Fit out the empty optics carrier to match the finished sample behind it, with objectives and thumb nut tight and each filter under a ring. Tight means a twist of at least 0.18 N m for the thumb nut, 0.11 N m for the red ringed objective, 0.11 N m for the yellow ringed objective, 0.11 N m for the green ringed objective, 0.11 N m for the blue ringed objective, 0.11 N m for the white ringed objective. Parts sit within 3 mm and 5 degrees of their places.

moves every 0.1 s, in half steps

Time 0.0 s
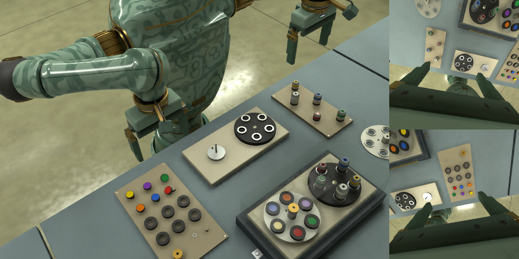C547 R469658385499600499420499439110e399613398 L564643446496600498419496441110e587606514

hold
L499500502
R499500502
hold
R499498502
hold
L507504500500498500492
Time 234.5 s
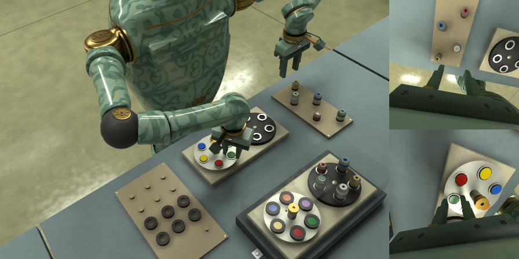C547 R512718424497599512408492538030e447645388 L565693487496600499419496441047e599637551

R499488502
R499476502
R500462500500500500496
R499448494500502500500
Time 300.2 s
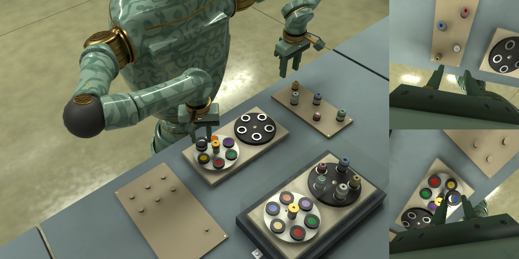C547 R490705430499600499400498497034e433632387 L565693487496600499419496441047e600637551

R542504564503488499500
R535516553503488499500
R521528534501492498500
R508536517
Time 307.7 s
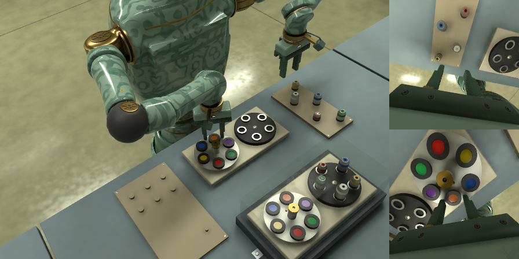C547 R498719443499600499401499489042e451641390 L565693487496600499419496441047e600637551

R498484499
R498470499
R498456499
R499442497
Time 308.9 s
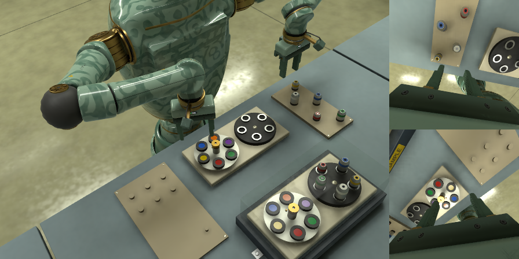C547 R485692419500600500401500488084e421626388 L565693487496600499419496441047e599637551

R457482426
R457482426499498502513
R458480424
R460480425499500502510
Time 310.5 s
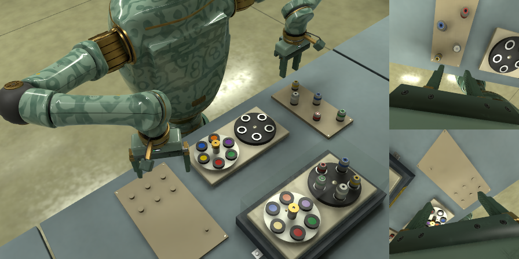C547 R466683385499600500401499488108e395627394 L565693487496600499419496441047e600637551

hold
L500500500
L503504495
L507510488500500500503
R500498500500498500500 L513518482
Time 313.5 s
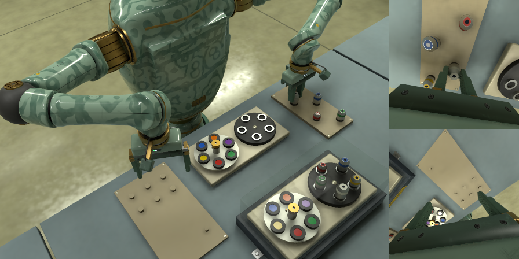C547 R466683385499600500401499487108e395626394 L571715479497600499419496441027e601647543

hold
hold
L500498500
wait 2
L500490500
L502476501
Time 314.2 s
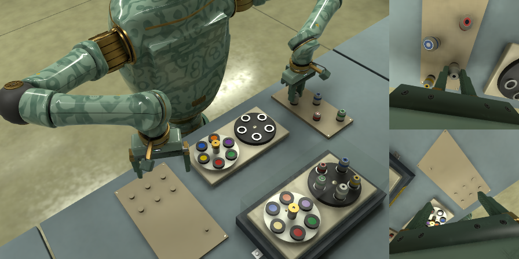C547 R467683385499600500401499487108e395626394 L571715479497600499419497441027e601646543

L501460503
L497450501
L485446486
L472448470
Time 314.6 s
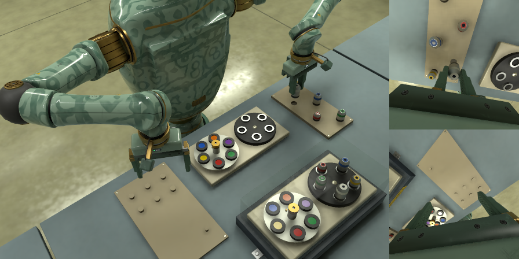C547 R467683385499600500401499487108e395626394 L570705478497600498419496441027e601642543

R498500499 L459466456
L449484446
L446490443
L446490443499500502500
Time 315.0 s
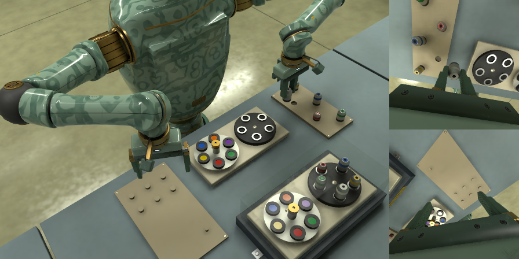C547 R466683385499600500401499487108e395626394 L560700467497600499419497441027e601637525

L446490443
L446490443
L449490442
L449492442
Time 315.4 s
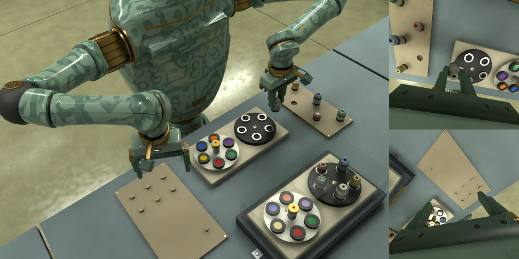C547 R466683385499600500401499487108e395626394 L549698454497600499419497441027e596633507

L446492443
L447494445499498502500
L453496451
L460500458
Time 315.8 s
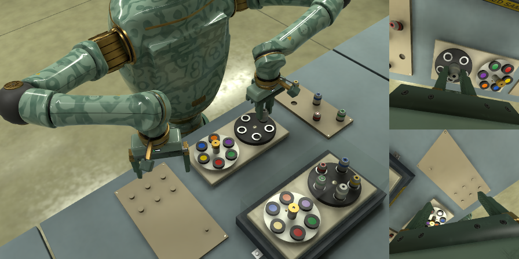C547 R466683385499600500401499487108e395626394 L537697442496600499420497440027e588631492

L472512470
L483524482
L494528491
L499524497
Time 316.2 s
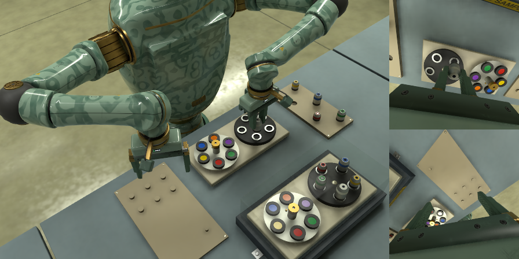C547 R466683385499600500401499487108e395626394 L533701437496600499420496440027e584634486

L500518500
L499512502
L499508502
L499504502
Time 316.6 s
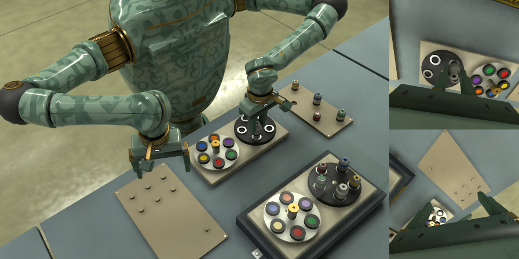C547 R466683385499600500401499487108e395626394 L533705437496600499420496440027e584637486

L499502502
hold
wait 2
L500498500
L501500498
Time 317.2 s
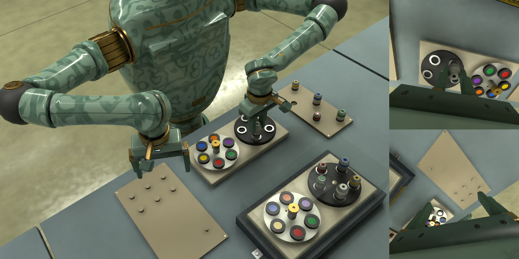C547 R466683385499600500401499487108e395626394 L533705437496600499420496440027e584637486

L502502501
L502504501
L502504501
hold
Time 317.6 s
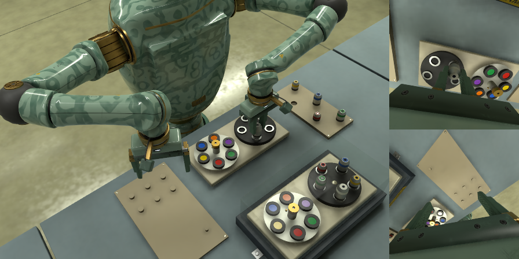C547 R466683385499600500401499487108e395626394 L534706437496600499420496440027e584638486

L500502500
hold
L499500502
L499500502
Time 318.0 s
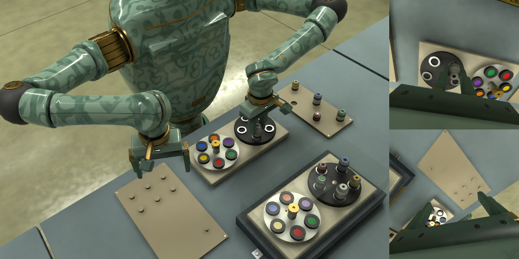C547 R466683385499600500401499487108e395626394 L534707437496600499420496440027e584638486

hold
hold
L499498502
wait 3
L501500503
hold
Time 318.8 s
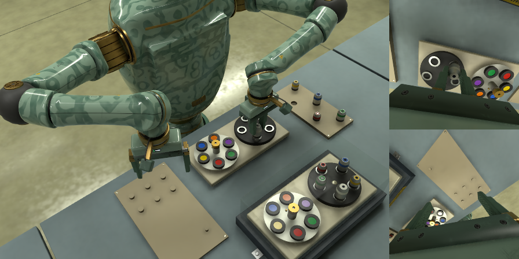C547 R466683385499600500401499487108e395626394 L534707437496600499420496440027e584638486

L500500500
hold
hold
L499500502
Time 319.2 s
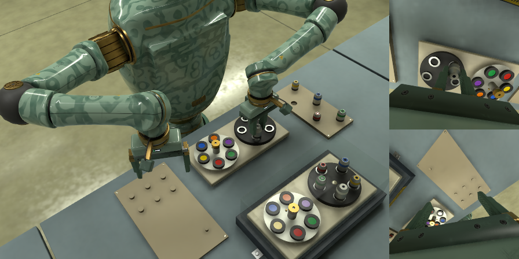C547 R466683385499600500401499487108e395626394 L534707437496600499420496440027e584638486

hold
hold
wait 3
L500500500
hold
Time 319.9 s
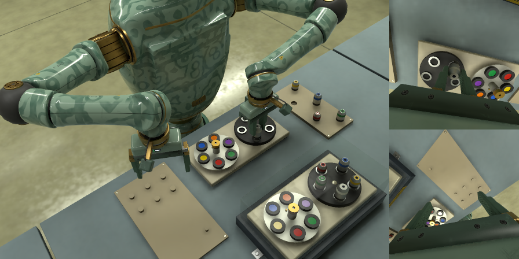C547 R466683385499600500401499487108e395626394 L533708437496600499420496440027e584639486

L500500500
hold
hold
L500502500
hold
L500498500
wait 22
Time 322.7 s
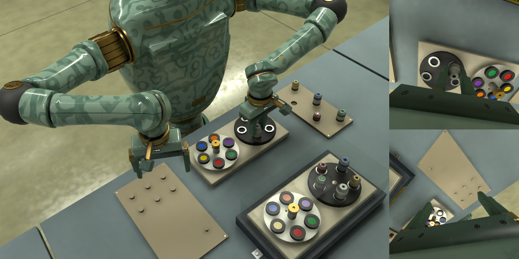C547 R466683385499600500401499487108e395626394 L533708437496600499420496440027e584639485

L500498500498506499500
L500498500498518499500
L500498500500528500500
L500498500500532500500
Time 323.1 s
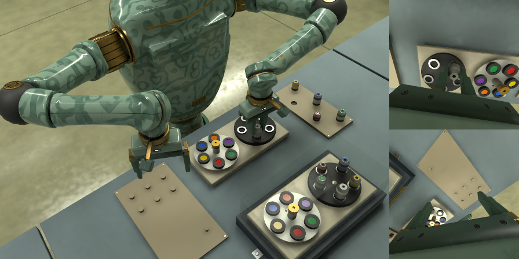C547 R466683385499600500401499487108e395626394 L533708437496600499412496453027e584640486

L500498500498530499500
L500498500500530500500
L500498500500530500500
L500498500498530499500
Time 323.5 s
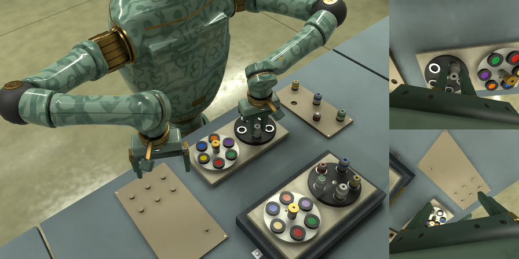C547 R466683385499600500401499487108e395626394 L533708437496600500403496475027e585641486

L500498500500530500500
L500498500500532500500
L500498500500532500500
L500498500500530500500
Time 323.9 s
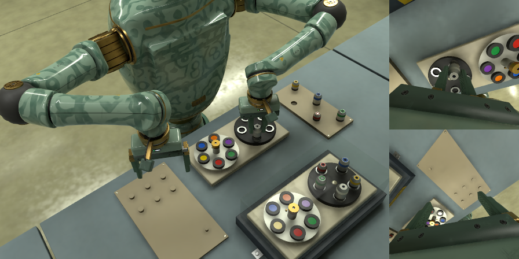C547 R466683385499600500401499487108e395626394 L532708436496600501400496498027e585643486

L500498500498530499500
L500498500500530500500
L500498500500530500500
L500498500500530500500
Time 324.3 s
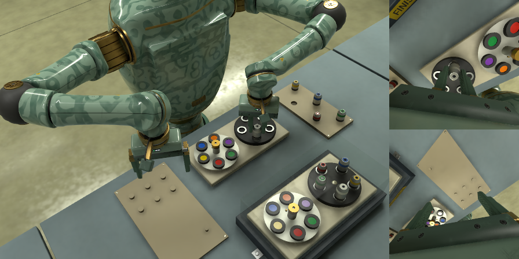C547 R466683385499600500401499487108e395626394 L531708436496600502402496521027e585645486

L500498500500530500500
L500498500500530500500
L500498500500524500500
L500498500500512500500
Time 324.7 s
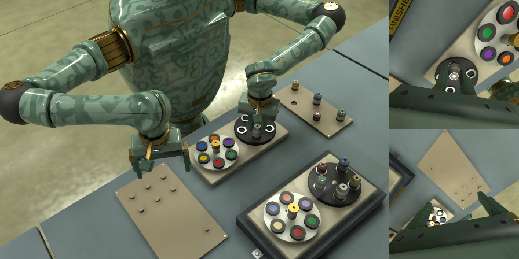C547 R466683385499600500401499487108e395626394 L531708436497600503408496539027e585647486

hold
hold
L500498500500514500500
L500498500500544500500
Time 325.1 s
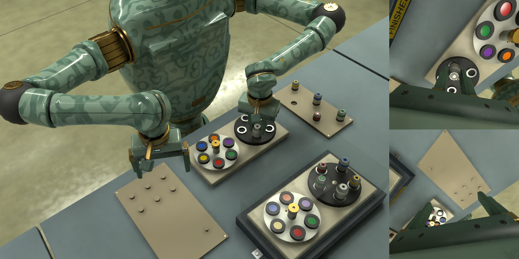C547 R466683385499600500401499487108e395626394 L531708436497600503412496548027e585647486

L500498500500564500500
L500498500499572502500
L500498500499574502500
L500498500500574500500
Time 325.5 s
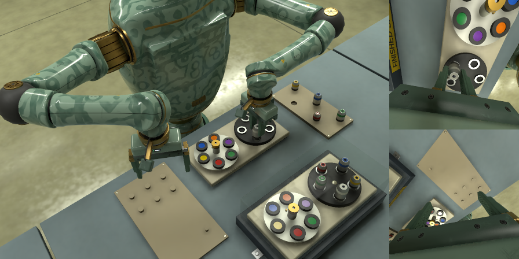C547 R466683385499600500401499487108e395626394 L529708437499600504450496586027e585651487

L500498500500574500500
L500498500500574500500
L500498500500574500500
L500498500500574500500
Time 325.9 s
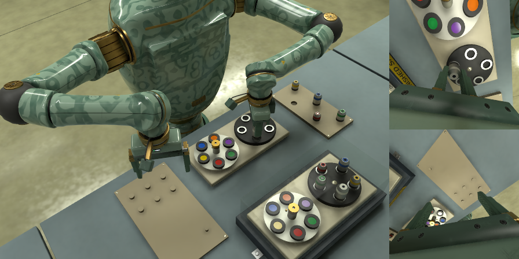C547 R466683385499600500401499487108e395626394 L529708438501600504504496600027e585656487

L500498500500572500500
L500498500500572500500
L500498500500574500500
L500498500500574500500
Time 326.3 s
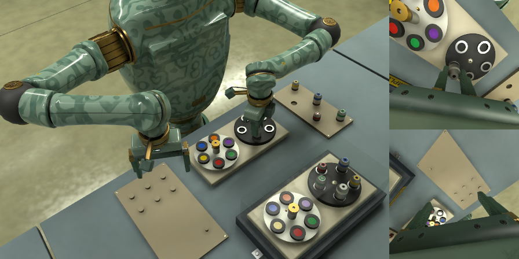C547 R466683385499600500401499487108e395626394 L529708440503600503556496583027e585660487

L500498500500574500500
L500498500499574502500
L500498500500574500500
L500498500500574500500
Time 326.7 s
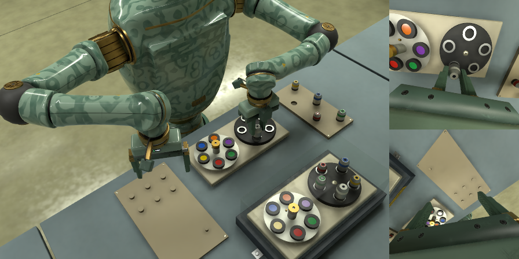C547 R466683385499600500401499487108e395626394 L530708441504600501591496541027e584664488

L500498500500574500500
L500498500500574500500
L500498500500574500500
L500498500500572500500
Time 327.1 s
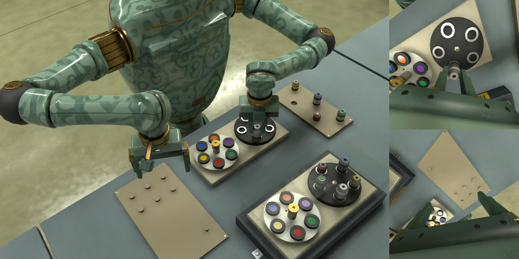C547 R466683385499600500401499487108e395626394 L531708441504600499599496486027e583668488

L500498500500572500500
L500498500499574502500
L500498500499574502500
L500498500500574500500
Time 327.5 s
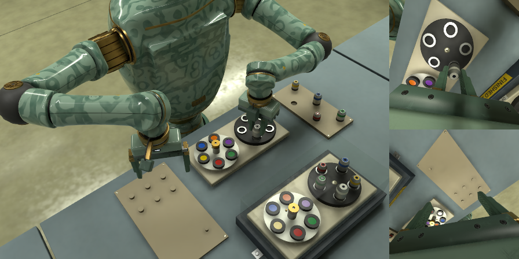C547 R466683385499600500401499487108e395626394 L532708441502600497577496436027e581673489

L500498500500574500500
L500498500500574500500
L500498500500572500500
L500498500500572500500
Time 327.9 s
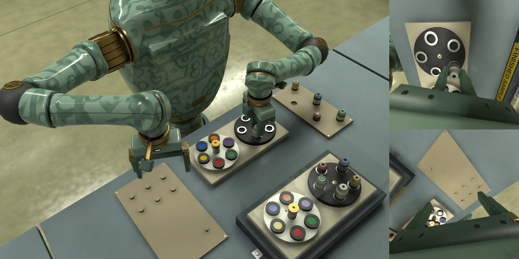C547 R466683385499600500401499487108e395626394 L534708440501600496531496405027e579677489

L500498500500560500500
L500498500499532502500
hold
L500498500500500500500
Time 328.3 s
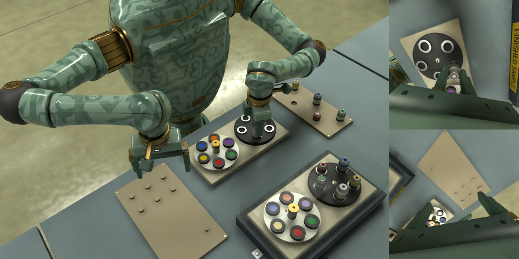C547 R466683385499600500401499487108e395626394 L534708440499600496510496401027e578679489

hold
hold
L500500500500500500515
hold
hold
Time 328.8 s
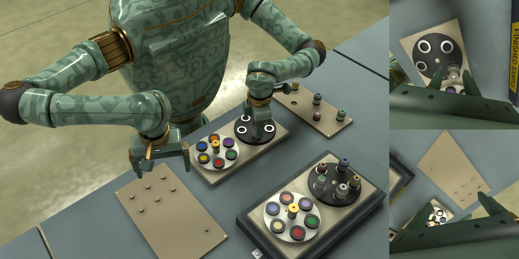C547 R466683385499600500401499487108e395626394 L534708440499600496510496401042e578679489

hold
hold
hold
L499498502
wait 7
L499500502500488500500
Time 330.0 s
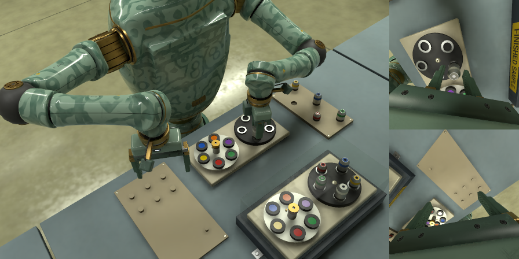C547 R466683385499600500401499487108e395626394 L534708440499600496512496401042e578679489

L499500502500464500500
L500498500500446500500
L500498500500440500500
L502498501500438500500
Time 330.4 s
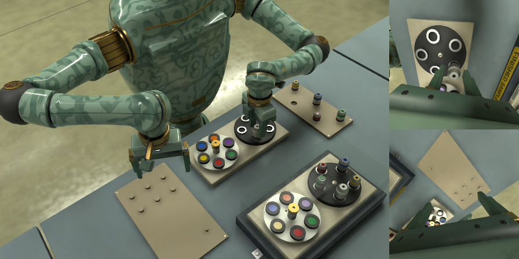C547 R466683385499600500401499487108e395626394 L533708441501600496549496413042e580675489

L501500503500438500500
L499500502500440500500
L500498500500440500500
L500498500500438500500
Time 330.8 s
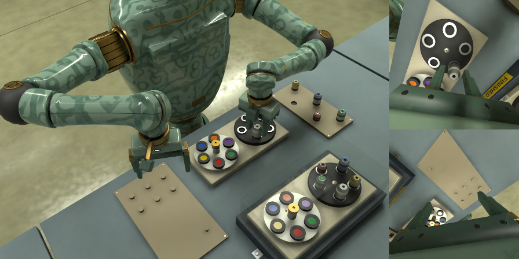C547 R466683385499600500401499487108e395626394 L532708441503600497583496445042e582670488

L500498500500440500500
L499498502500440500500
L499500502500438500500
L499500502500438500500
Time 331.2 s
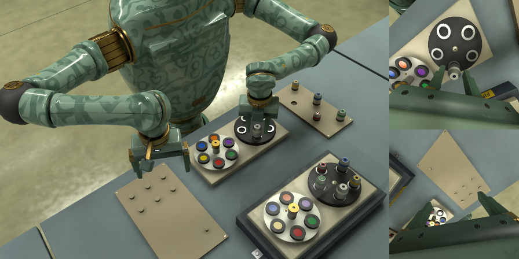C547 R466683385499600500401499487108e395626394 L531708441504600499599496488042e583666488

L500498500500440500500
L500498500500440500500
L500498500500440500500
L500498500500440500500
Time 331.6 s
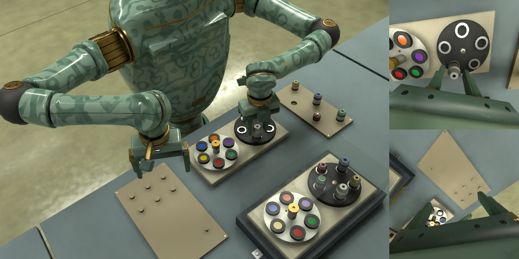C547 R466683385499600500401499487108e395626394 L530708441504600501594496534042e584661488

L499500502500440500500
L499500502500438500500
L499498502500438500500
L500498500500440500500
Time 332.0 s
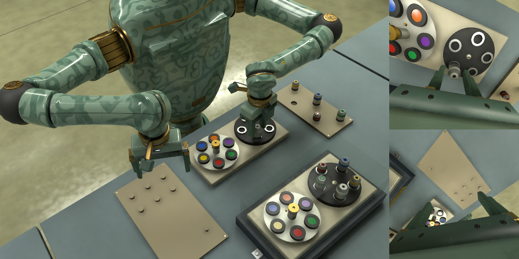C547 R466683385499600500401499487108e395626394 L529708440503600502569496572042e585656487

L501498503500440500500
L499498502500440500500
L499498502500440500500
L499500502500440500500
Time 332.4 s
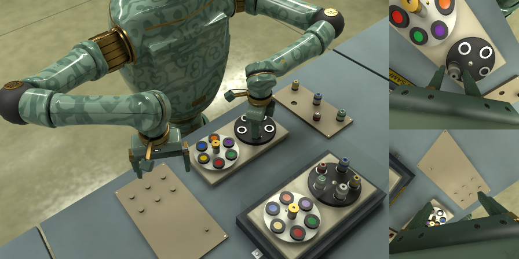C547 R466683385499600500401499487108e395626394 L529708439502600503529496596042e585652487

L500500500500438500500
L500500500500438500500
L500498500500450500500
L499498502500476500500
